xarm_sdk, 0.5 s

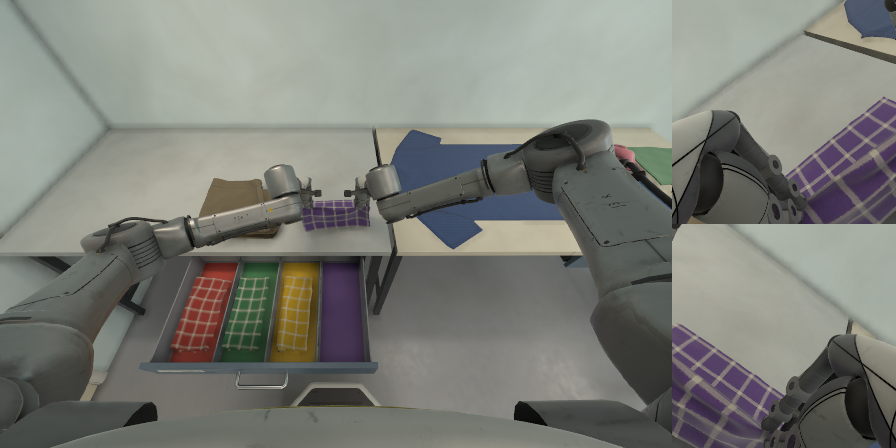R 714 -82 921, 1 5 -100, 100 9 2, 0, tips 17 40 135, 26 53 135, 6 58 136, -11 51 132. L 712 95 922, 1 -7 -100, -100 8 -2, 0, tips 18 -45 134, 26 -51 135, 6 -55 136, -11 -52 131. Base. Head 0 52. Camera 133 0 1552, 62 0 -79, 0 -100 0
right.set_servo_cartesian([713.9, -82.0, 921.1, 179.0, -3.0, 95.3])
right.set_gripper_position(0)
right.move_thumb(16.7, 39.6, 134.7)
right.move_index(26.2, 53.1, 135.4)
right.move_middle(6.1, 58.0, 136.3)
right.move_ring(-11.2, 51.3, 131.5)
left.set_servo_cartesian([711.7, 94.5, 922.3, -179.0, -4.1, -94.8])
left.set_gripper_position(0)
left.move_thumb(17.6, -45.1, 134.3)
left.move_index(26.2, -51.0, 134.7)
left.move_middle(5.9, -54.8, 136.2)
left.move_ring(-11.2, -51.6, 131.5)
base.move(0.0, 0.0, 0.0)
head.move(-0.1, 51.6)

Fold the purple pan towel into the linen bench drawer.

right.set_servo_cartesian([719.0, -83.0, 947.7, 179.1, -2.9, 95.4])
right.move_thumb(18.7, 60.4, 126.8)
right.move_index(21.9, 41.1, 130.1)
right.move_middle(5.7, 50.0, 132.5)
right.move_ring(-11.2, 52.0, 131.4)
left.set_servo_cartesian([716.6, 95.0, 948.2, -179.1, -4.0, -94.9])
left.move_thumb(19.7, -63.2, 126.8)
left.move_index(21.9, -41.7, 130.9)
left.move_middle(5.7, -48.0, 132.7)
left.move_ring(-11.2, -52.3, 131.5)
base.move(0.1, -0.2, 0.0)
